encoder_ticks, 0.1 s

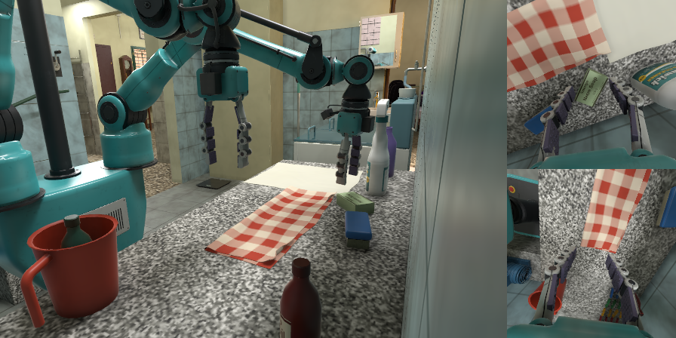R joints -21 20 116 0 90 111, 516 6 189, 0 0 -100, 100 0 0, 60. L joints 10 51 113 -4 92 -20, 686 314 91, -6 7 -100, 17 98 5, 69. Torso joints 68. Camera 835 -479 317, -46 85 -26, 88 47 -3
1811,2276,3363,2047,3070,3312,60,2162,2634,3331,1999,3099,1821,69,68

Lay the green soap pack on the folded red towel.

1811,2276,3363,2047,3070,3312,60,2163,2637,3328,2013,3084,1690,73,68
